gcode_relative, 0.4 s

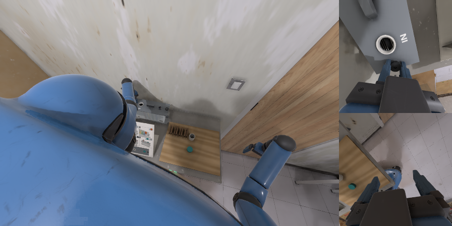R 547 -251 216, 0 0 -100, 0 -100 0, 94. L 415 700 151, -1 -1 -100, -100 10 0, 27. Base. Head 38 55. Camera 87 44 936, 45 35 -82, 62 -79 0

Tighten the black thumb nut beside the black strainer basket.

T2 G91 G1 X0.0 Y-0.1 Z0.6 A0.0 B0.0 C0.0 S44.4
